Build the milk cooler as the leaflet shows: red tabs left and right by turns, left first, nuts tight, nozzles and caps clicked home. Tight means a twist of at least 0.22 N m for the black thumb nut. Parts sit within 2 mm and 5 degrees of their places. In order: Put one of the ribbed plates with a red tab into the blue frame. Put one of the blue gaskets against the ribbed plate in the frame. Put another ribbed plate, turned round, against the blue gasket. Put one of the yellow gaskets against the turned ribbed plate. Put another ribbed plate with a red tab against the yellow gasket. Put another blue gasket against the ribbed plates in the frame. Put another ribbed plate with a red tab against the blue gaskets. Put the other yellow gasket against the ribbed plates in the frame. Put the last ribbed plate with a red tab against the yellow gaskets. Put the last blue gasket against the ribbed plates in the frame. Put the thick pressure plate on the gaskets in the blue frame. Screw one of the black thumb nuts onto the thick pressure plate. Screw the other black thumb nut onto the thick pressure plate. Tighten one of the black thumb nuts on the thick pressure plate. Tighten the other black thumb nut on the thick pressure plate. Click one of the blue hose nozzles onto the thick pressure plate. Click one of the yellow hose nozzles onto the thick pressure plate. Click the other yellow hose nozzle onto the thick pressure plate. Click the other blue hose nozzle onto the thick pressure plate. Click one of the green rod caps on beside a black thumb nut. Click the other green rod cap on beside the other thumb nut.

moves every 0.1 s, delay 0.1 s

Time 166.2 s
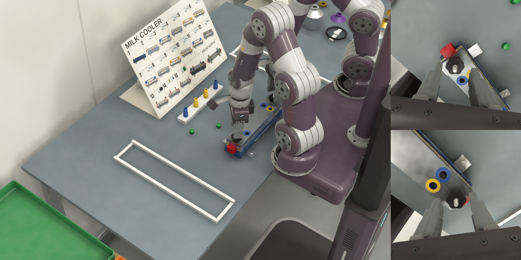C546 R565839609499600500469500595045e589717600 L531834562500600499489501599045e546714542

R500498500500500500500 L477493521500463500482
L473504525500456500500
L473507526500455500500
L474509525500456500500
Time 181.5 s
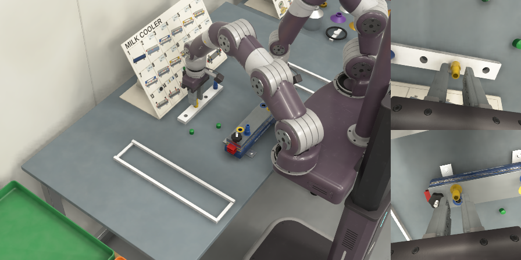C546 R561832598499600500439500421022e594713592 L498853613500600499440500420027e527749571

L500501500500500500479
hold
L501499499
hold
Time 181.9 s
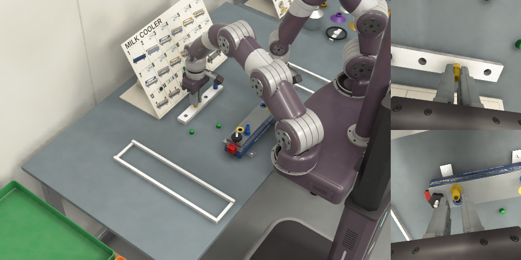C546 R561832598499600500439500421022e594713592 L498855613500600499440500420012e527750572

L501497499
L501489498
R499499500 L501480494
R494500505 L503477479
R486502512 L506478463
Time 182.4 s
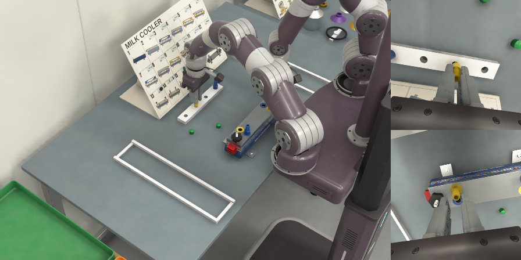C546 R561832599499600500439500421022e594713592 L498850612500600499440500420012e528746570

R477504519 L512482452
R469506526500500500505 L518485449
R464508532 L526486450
R462510534 L534485455
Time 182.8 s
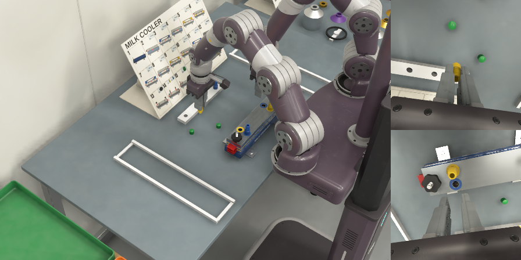C546 R551834607499600500439499421026e586717597 L503842594500600500440500420012e531731559

R461510535 L542485462
R461510535501499501500 L547486469
R461510535 L548489477
R461510534 L544492483
